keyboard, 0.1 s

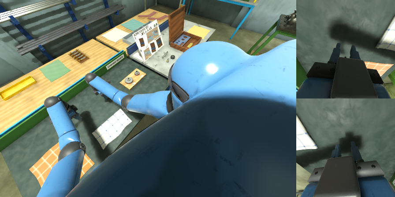R -371 720 437, 0 100 0, -74 1 68, 34. L -534 720 257, 0 100 0, 74 -1 -68, 34. Base. Camera 804, 0 87 50, 100 0 0

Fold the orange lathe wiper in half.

R> a1 L> a1 r1 w1
